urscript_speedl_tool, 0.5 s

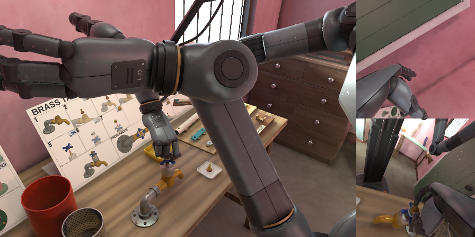R -31 548 634, 0 100 0, 45 0 -89, 6, tips 16 29 107, 25 60 109, 6 45 64, -13 42 57. L -160 97 331, -86 -17 49, 49 2 87, 96, tips 17 13 122, 29 -106 123, 6 -107 125, -18 -107 121. Base. Camera 721, 0 55 84, 100 0 0

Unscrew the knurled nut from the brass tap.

speedl(in_tool([-0.001, -0.007, 0.002, 0.00, 0.00, 1.91]), a=5) # right
rq_move(213) # right
set_thumb([0.002, -0.009, 0.001]) # right
set_index([0.000, 0.016, 0.000]) # right
set_middle([0.000, 0.000, 0.013]) # right
set_ring([0.000, -0.002, 0.012]) # right
speedl(in_tool([0.000, 0.000, 0.000, 0.00, 0.00, 0.00]), a=5) # left
rq_move(0) # left
set_thumb([0.000, 0.000, 0.000]) # left
set_index([0.000, 0.000, 0.000]) # left
set_middle([0.000, 0.000, 0.000]) # left
set_ring([0.000, 0.000, 0.000]) # left
set_base([0.000, 0.000, 0.000])
